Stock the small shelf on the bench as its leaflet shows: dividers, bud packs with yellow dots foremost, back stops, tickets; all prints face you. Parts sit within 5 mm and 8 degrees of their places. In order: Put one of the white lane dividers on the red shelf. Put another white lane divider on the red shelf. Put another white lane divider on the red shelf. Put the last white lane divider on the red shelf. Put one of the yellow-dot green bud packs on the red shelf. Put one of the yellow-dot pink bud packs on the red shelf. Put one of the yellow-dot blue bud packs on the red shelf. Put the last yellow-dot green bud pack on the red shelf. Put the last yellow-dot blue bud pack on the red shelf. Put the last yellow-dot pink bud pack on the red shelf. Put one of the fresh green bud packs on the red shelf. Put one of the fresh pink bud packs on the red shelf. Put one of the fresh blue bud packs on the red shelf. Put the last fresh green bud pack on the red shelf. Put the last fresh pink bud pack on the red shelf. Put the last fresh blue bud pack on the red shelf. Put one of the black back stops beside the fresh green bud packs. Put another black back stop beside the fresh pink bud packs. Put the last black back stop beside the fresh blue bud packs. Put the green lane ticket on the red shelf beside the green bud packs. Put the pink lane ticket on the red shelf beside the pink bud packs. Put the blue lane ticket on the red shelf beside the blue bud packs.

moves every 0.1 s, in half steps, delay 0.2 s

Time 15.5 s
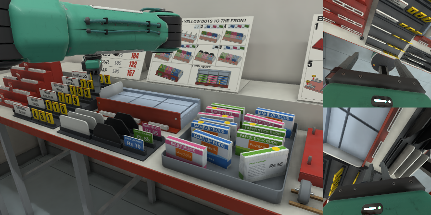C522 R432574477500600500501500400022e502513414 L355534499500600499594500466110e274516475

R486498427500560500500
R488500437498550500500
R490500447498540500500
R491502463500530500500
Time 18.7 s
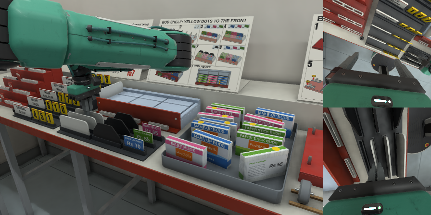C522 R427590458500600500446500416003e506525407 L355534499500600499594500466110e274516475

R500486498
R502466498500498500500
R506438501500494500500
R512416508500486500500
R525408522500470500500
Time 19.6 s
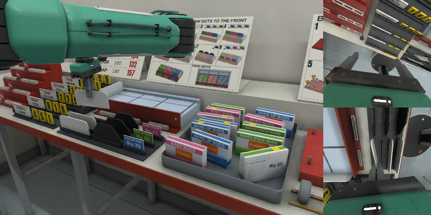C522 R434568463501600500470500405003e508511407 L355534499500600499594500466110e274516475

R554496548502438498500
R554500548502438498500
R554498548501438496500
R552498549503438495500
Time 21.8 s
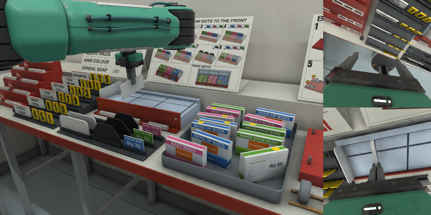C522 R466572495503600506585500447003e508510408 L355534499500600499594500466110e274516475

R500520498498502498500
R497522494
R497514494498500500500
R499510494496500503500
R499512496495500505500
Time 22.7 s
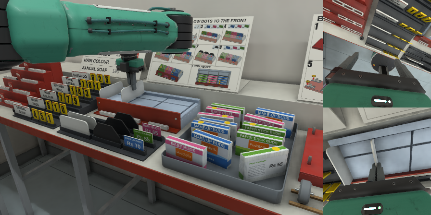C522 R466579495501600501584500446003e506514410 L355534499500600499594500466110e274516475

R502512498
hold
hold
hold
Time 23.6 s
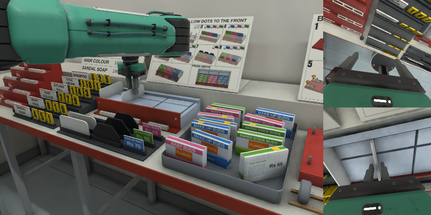C522 R466583495500600499585500447022e505515411 L355534499500600499594500466110e274517475

R499474496
R499462496500502500500
R495456493500506500500
R482464481500516500500
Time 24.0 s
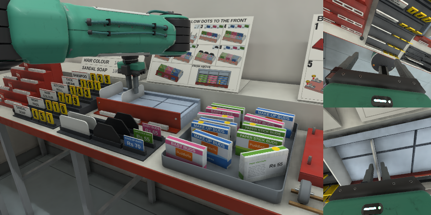C522 R466580495500600499584499446022e505513410 L355534499500600499594500466110e274516475

R469482465500532500500e507488495
R455494450500548500500
R446496441500558500500
R439498437500562500500
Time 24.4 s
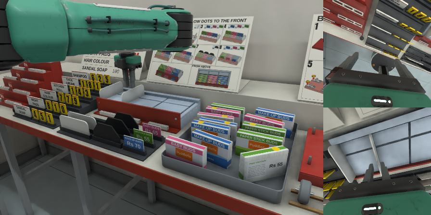C522 R461574490500600499574499433022e508510408 L355534499500600499594500466110e274517475

R438500435500562502500
R438500435498562502500
R438500435498564500500
R439498437500564500500
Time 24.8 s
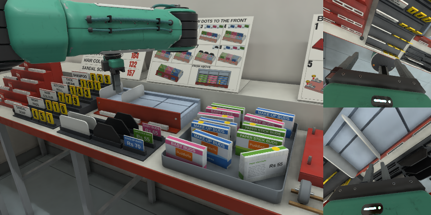C522 R449574477500600500538500407022e510512406 L355534499500600499594500466110e274517475

R439500437500562502500
R438500435498562502500
R441498436498562500500
R446498441500558500500
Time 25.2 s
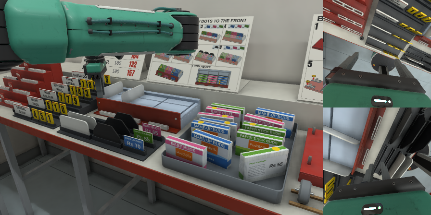C522 R436574464500600500492500400022e509514406 L355534499500600499594500466110e274517475

R452500450500550500500
R464500460498538500500
R477500474498524500500
R489512486500512500500
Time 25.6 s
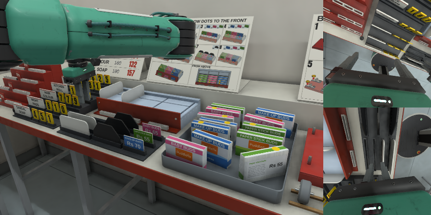C522 R425574452500600500454500411022e507517408 L355534499500600499594500466110e274517475

R496530493500506500500
R499540496
R500532498
R500520498
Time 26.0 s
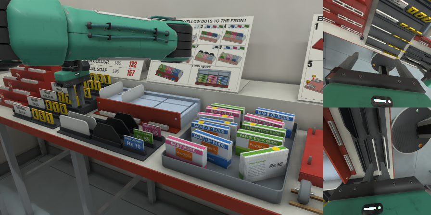C522 R422578450500600500446500416022e506520408 L355534499500600499594500466110e274517475

hold
hold
hold
hold
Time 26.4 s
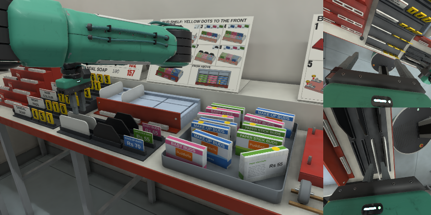C522 R422582450500600500447500415022e506522408 L355534499500600499594500466110e274517475

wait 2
R504502499
R504510499502500500500
R504524499
R502534500
R500534500
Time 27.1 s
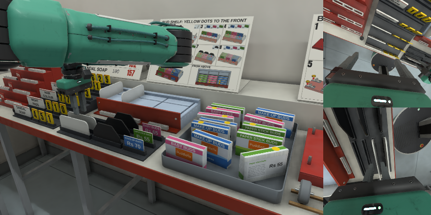C522 R423584450500600500447500415022e506523408 L355534499500600499594500466110e274517475

R500526498
R499512496
hold
R500498498
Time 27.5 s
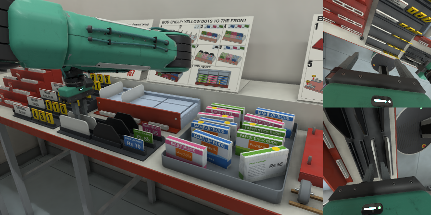C522 R423590450500600500447500415022e505526407 L355534499500600499594500466110e274517475

hold
R500498498500500500478
hold
hold
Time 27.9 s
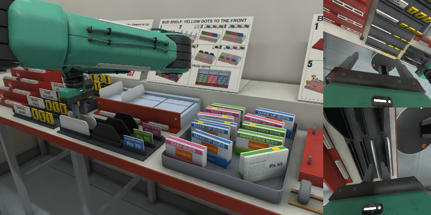C522 R423590450500600500447500415013e505526407 L355534499500600499594500466110e274517475

hold
R502496498
R502482498
R502464500
R502434500500498500500
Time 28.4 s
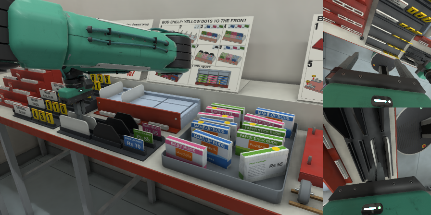C522 R423590450500600500447500415003e506525407 L355534499500600499594500466110e274517475

R506412501500496500500e509450504
R524408506500484500500e517442495
R547420513500470498500
R574448526500454498500
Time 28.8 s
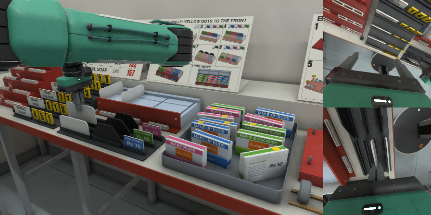C522 R424575450500600500449500414003e508516407 L355534499500600499594500466110e274516475

R592476535500442498500
R601494537499436496500
R603498537501434496500
R603498539501434496500
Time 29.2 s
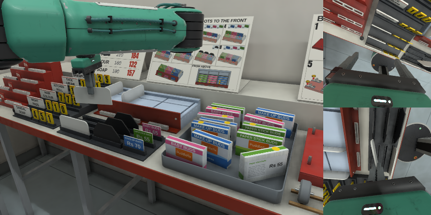C522 R440567457501600500482500402003e515510399 L355534499500600499594500466110e274516475

R601496539501434496500
R601498537501434496500
R601498537503436495500
R601498537503436495500
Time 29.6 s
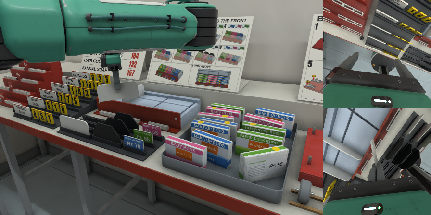C522 R462567466503600501531500405003e520508391 L355534499500600499594500466110e274516475

R597498538503436495500
R588498534504442497500
R575498528502450498500
R553496520502464498500
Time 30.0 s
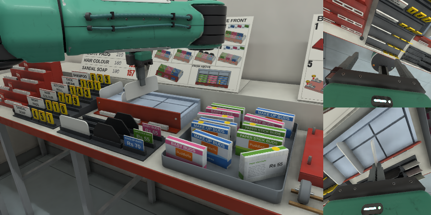C522 R483567474504600504570500428003e522508387 L355534499500600500594500466110e274516475

R531498512502478498500
R513506506502490498500
R504518499
R500524498e498504502
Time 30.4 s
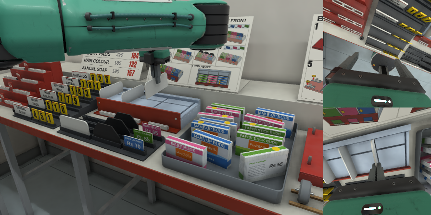C522 R493567478503600506584500446003e522508386 L355534499500600499594500466110e274516475

R500524498
R500512498
hold
R498498498
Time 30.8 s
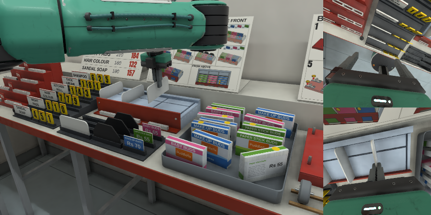C522 R494572478504600506585500447003e522508386 L355534499500600499594500466110e274517475

hold
hold
hold
hold
R498498498
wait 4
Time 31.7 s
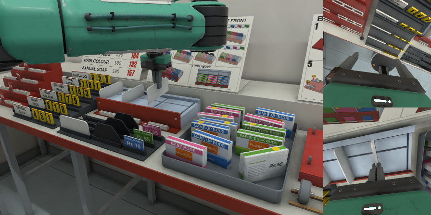C522 R493572478504600506585500447003e522509387 L355534499500600499594500466110e274517475

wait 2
R497508496
R495518497498498500500
R495520495
R495514495
R497512494498500500500
R499512496494500503500
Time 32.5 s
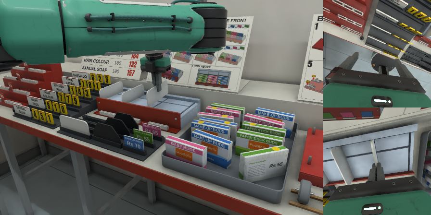C522 R493576478503600505585500447003e522510387 L355534499500600499594500466110e274517475

R500516498491500506500
R498520500491500506500
R498522498494500503500
R500520498
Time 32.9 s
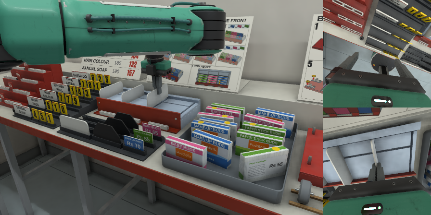C522 R493579478501600501585500447003e521512389 L355534499500600499594500466110e274517475

R500510498
hold
hold
R500500498500500500519
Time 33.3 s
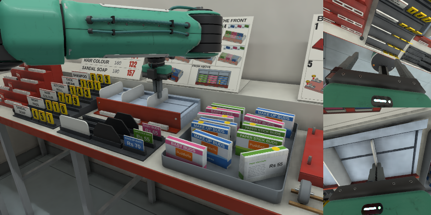C522 R493583478500600499585500447003e520513390 L355534499500600500594500466110e274517475

hold
hold
hold
R498488498
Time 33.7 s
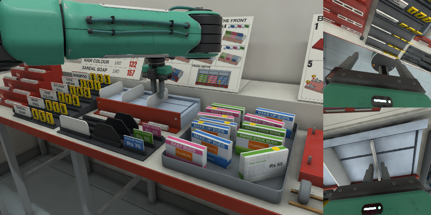C522 R493583478500600499585500447022e520513390 L355534499500600499594500466110e274517475

R498472498
R497460496
R493456495500504500500
R477466486500514500500
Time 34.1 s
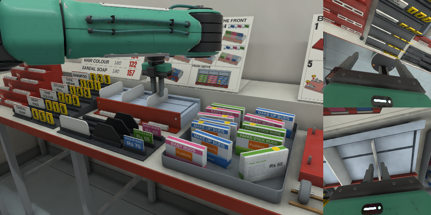C522 R493578478500600499585500447022e521511389 L355534499500600499594500466110e274517475

R450482473500530500500
R425494462500544500500
R408498455500554500500
R397498451500560500500
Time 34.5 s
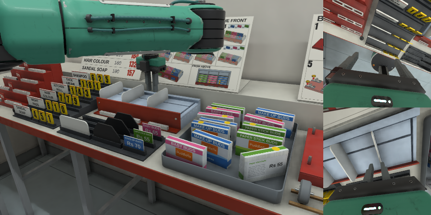C522 R483574473500600499573499431022e521510388 L355534499500600499594500466110e274517475

R394500449500564502500
R394500449500564502500
R396500449498562502500e483508528
R396498449498562502500e478506535
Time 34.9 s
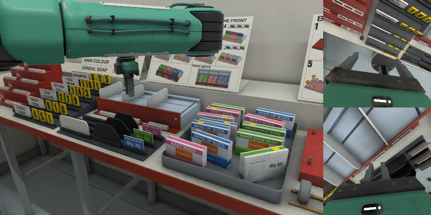C522 R461574463500600500535500406022e520512390 L355534499500600499594500466110e274517475

R396498449500564500500
R396500447500564500500
R396500449500562502500
R403500452498558502500
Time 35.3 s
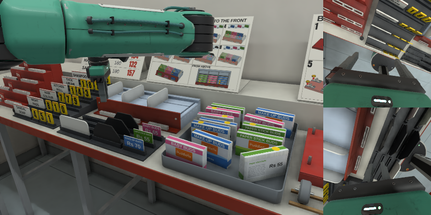C522 R439574452500600500490500401022e515514398 L355534499500600499594500466110e274516475

R414498458498554500500
R432500466500542500500
R452500475500528500500
R475510485500516500500
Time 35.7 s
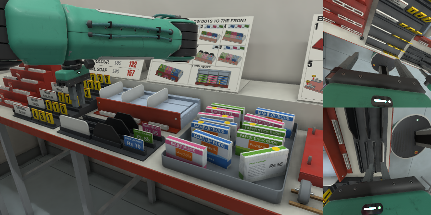C522 R421574444500600500454500411022e507518407 L355534499500600499594500466110e274516475

R490528492500508500500
R497538496
R500534498
R500522498
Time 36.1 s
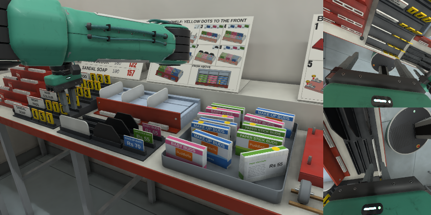C522 R418579442500600500447500415022e505522409 L355534499500600499594500466110e274516475

R502510498
hold
hold
R500498498
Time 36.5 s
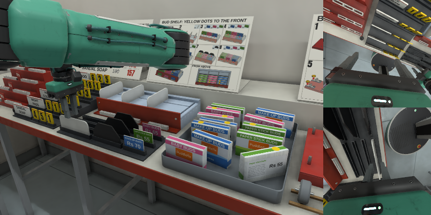C522 R418582442500600500447500415022e505524409 L355534499500600499594500466110e274516475

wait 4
R502502500
R502508500500500502500
R502524500
R500534498
R500534498
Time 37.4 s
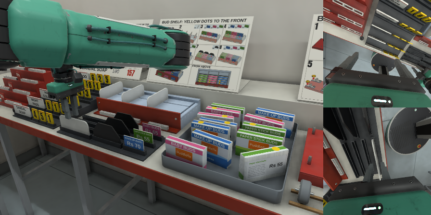C522 R418585442499600500447500415022e505525408 L355534499500600499594500466110e274516475

R500526498
hold
R502502498
hold
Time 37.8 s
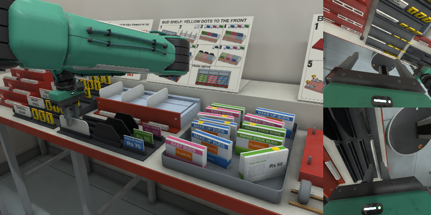C522 R418590442499600500447500415022e504528407 L355534499500600499594500466110e274516475

hold
R500498498500500500478
hold
hold
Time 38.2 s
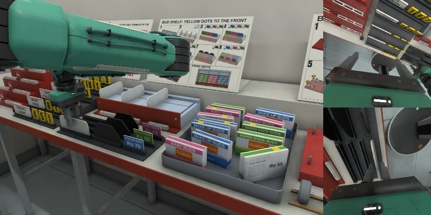C522 R418590442499600500447500415016e504528407 L355534499500600499594500466110e274516475

hold
R500496498
R500484498
R502464498e503476506
R512436500500496500500
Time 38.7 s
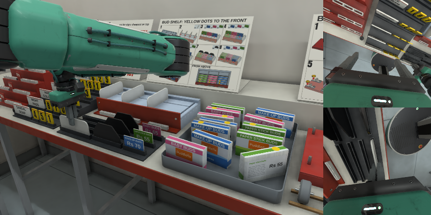C522 R418590442499600500447500415003e504528408 L355534499500600499594500466110e274516475

R529412502500488500500
R558408507500474498500
R586420512500462498500
R603448515500456498500
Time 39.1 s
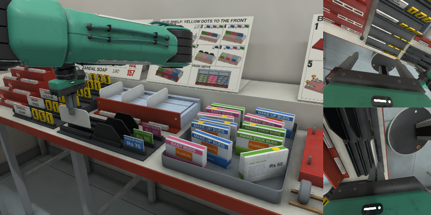C522 R422576443499600500452500412003e509517405 L355534499500600499594500466110e274517475

R609476515500452498500
R611492517499450496500
R612498519499450496500
R612500519501452496500e531484439
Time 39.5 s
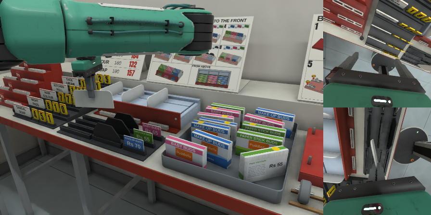C522 R444567447501600500484500401003e520511390 L355534499500600499594500466110e274517475

R610498519501452496500
R610498519501450496500
R610498519502450498500
R612498519502450498500
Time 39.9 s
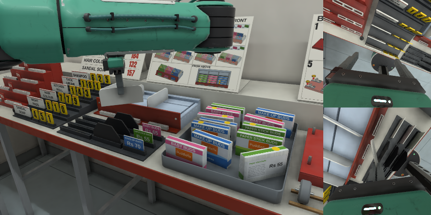C522 R467567451503600500519500402003e526508378 L355534499500600500594500466110e274516475

R609498517504450497500
R607498518503450495500
R608496520501452496500
R606496520502454498500e504494487
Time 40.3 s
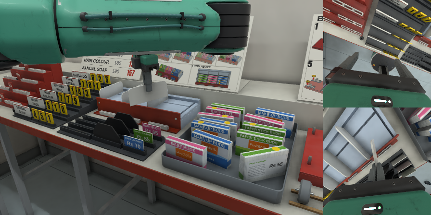C522 R491567456503600503553501415003e529507368 L355534499500600499594500466110e274516475

R597498518504456497500e504492487
R580498513504462497500
R559498509502472498500
R536496505502482498500
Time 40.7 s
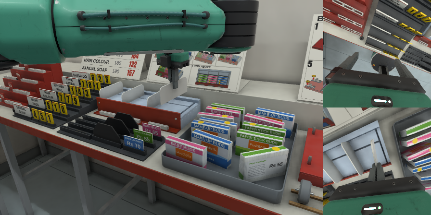C522 R513567460503600505578501438003e530506365 L356534499500600499594500466110e274517475

R517498503
R504508499500498498500
R498518498
R498524498
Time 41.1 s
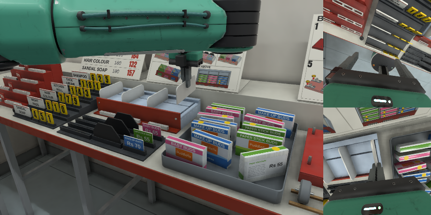C522 R520567461503600506584501446003e530506365 L356534499500600499594500466110e274517475

R498522498
R498512498
R498502498
hold
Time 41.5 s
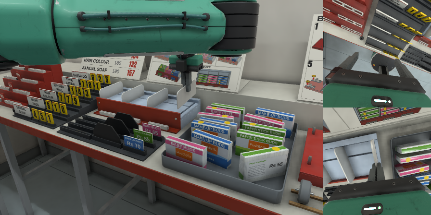C522 R520572461503600505585500447003e530508365 L356534499500600499594500466110e274517475

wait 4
R498498498500498500500
R496502499498498500500
R496508501
R498514498
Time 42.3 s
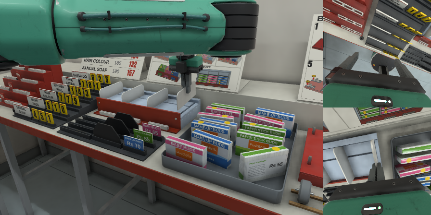C522 R520573461503600505585500447003e530508366 L356534499500600500594500466110e274517475

R497516496
R497514494
R497512494498500502500
R498512498494500503500
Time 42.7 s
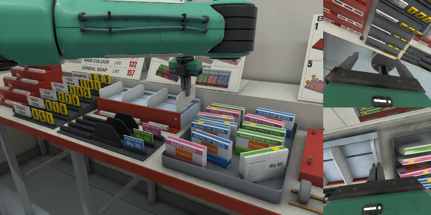C522 R519576461503600505585500447003e530509366 L356534499500600499594500466110e274517475

R498516500493500504500
R498518502493500505500
R500520500494500503500
R500518500
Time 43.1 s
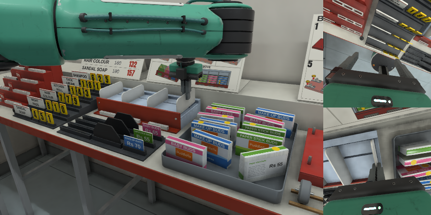C522 R519580461500600500585500447003e529511369 L356534499500600499594500466110e274517475

R500510498
hold
hold
R500500498500500500519
hold
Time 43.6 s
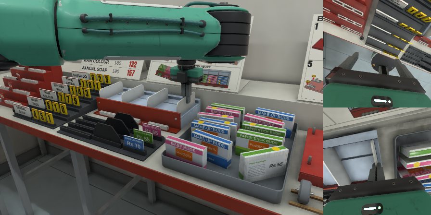C522 R519583462499600499585500447003e528512370 L355534499500600500594500466110e274517475

hold
hold
R498488498
R498472498
